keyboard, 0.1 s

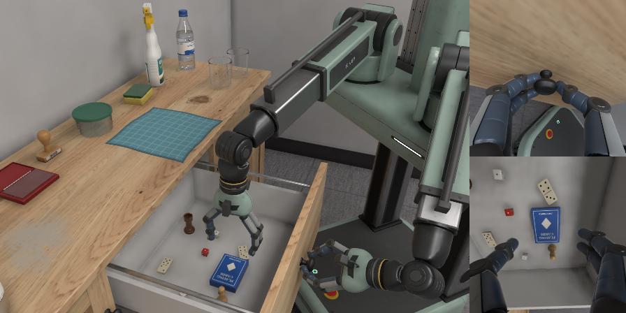R -12 682 686, -3 100 -8, 93 0 -37, 89, tips 0 -54 146, 12 53 147, -12 53 147. L 167 704 636, -71 43 56, 33 -50 80, 20, tips 0 19 144, 12 -19 146, -12 -19 146. Camera 788, -1 55 84, 100 1 0

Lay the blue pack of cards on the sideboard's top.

R> a2 f15 s2 L> x15
